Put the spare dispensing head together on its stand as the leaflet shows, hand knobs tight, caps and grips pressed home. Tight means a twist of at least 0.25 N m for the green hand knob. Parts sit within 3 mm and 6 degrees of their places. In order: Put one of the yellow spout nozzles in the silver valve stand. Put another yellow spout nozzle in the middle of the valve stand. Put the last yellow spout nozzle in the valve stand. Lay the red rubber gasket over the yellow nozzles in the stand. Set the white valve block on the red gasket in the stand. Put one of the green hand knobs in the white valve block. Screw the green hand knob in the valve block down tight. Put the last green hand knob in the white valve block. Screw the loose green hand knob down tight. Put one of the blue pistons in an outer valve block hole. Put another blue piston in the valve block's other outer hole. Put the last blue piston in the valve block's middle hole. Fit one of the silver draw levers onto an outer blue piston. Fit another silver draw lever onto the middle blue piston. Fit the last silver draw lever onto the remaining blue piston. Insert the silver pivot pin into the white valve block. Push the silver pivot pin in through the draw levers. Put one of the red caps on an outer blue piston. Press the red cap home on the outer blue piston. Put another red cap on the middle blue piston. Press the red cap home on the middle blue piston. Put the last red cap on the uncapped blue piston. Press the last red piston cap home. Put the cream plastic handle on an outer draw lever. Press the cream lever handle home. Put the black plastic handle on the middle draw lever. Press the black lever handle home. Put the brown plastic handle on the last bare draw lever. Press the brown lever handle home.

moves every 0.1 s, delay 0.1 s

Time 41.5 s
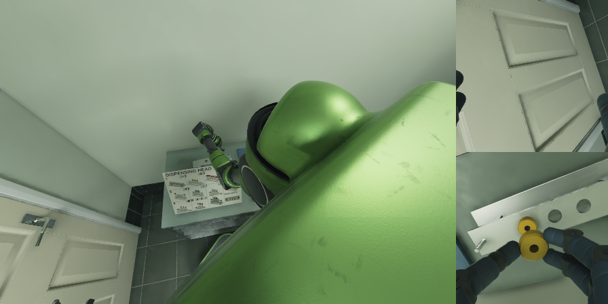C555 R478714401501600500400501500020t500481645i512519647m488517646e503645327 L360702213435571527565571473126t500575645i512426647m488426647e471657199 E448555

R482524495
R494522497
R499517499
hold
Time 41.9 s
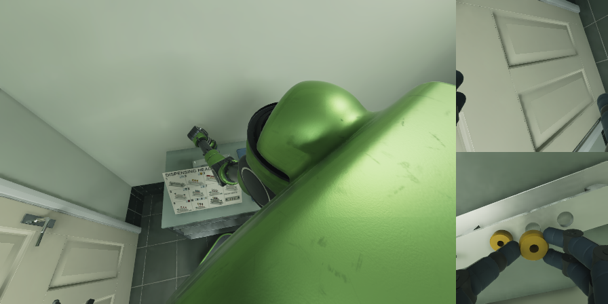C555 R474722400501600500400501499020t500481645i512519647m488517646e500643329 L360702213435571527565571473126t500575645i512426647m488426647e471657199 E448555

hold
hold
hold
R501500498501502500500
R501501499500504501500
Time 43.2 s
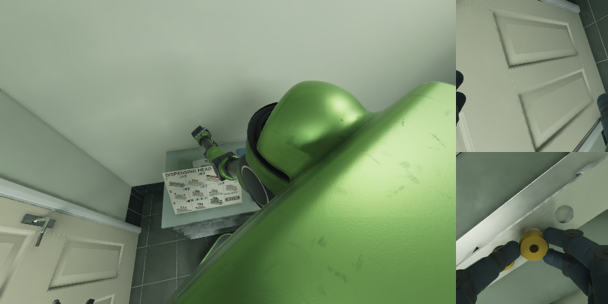C555 R474726400494600499405494532020t500481645i512519647m488517646e500640335 L360702213435571527565571473126t500575645i512426647m488426647e471657199 E448555

R501501499500506501500
hold
hold
hold
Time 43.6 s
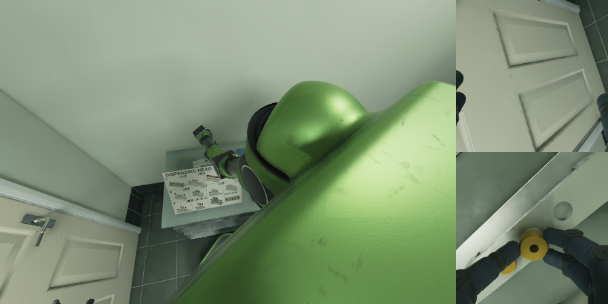C555 R474726400493600500407494537020t500481645i512519647m488517646e500639335 L360702213435571527565571473126t500575645i512426647m488426647e471657199 E448555

hold
R500500499
R499502499
R499503500
R499503500
R500503500
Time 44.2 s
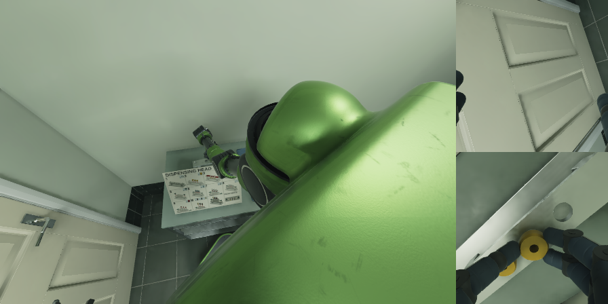C555 R474727400493600500407494537020t500481645i512519647m488517646e500639336 L360702213435571527565571473126t500575645i512426647m488426647e471657199 E448555

R500503499
R500503499
R500503499
R499502499
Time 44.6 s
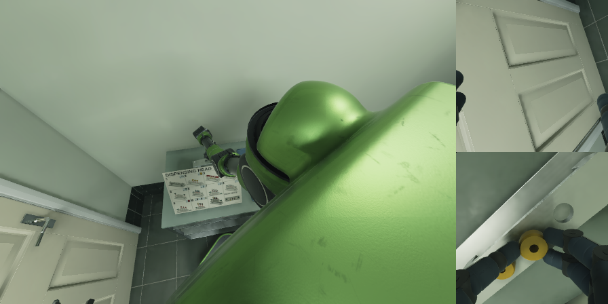C555 R474729400493600500407494537020t500481645i512519647m488517646e499638337 L360702213435571527565571473126t500575645i512426647m488426647e471657199 E448555

hold
hold
R500500498
hold
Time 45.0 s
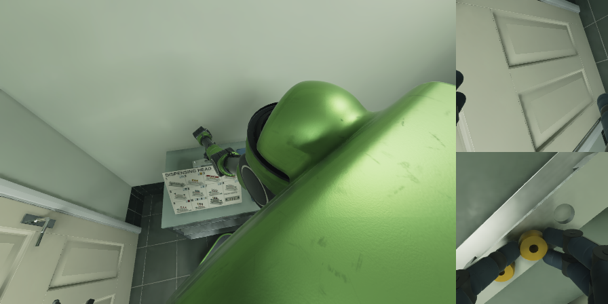C555 R473729400493600500407494537020t500481645i512519647m488517646e499638337 L360702213435571527565571473126t500575645i512426647m488426647e471657199 E448555

hold
R500499499
Rt500506498i500494498m500496499
Rt500501500i500499500m500500501
Rt500499500i500502500m500502500
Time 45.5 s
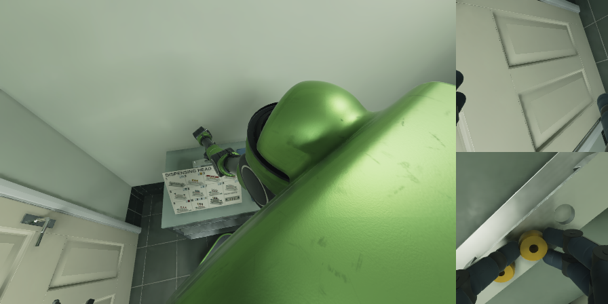C555 R473729400493600500407494537021t500480645i512519647m488517646e499638337 L360702213435571527565571473126t500575645i512426647m488426647e471657199 E448555

Rt500498500i500503500m500503500
Rt500497500i500504500m500504500
Rt500497500
Ri500503500
